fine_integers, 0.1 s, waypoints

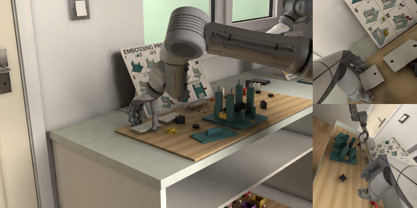R 566 -262 957, 0 0 -100, 50 86 0, 30, tips 15 27 134, 25 74 135, 7 74 135, -11 75 131. L 738 293 787, 0 0 -100, -100 0 0, 66, tips 12 -10 134, 25 -92 135, 7 -92 135, -12 -92 131. Base. Camera -283 1229 1281, 69 -67 -29, -70 -71 -3
56551,-26165,95673,8164,30303,-37,3000,1477,2746,13407,2513,7354,13511,694,7377,13534,-1127,7455,13121,73791,29288,78672,-22200,22210,-33,6604,1184,-953,13415,2514,-9166,13544,686,-9188,13512,-1159,-9227,13113,0,0,0

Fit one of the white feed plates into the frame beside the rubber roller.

56564,-26157,95665,8016,30360,-11,3084,1463,2724,13407,2464,7362,13513,692,7450,13531,-1125,7458,13117,73796,29300,78672,-22084,22255,-102,5813,1257,-1285,13414,2514,-8666,13544,686,-8688,13512,-1159,-8727,13113,1,4,3
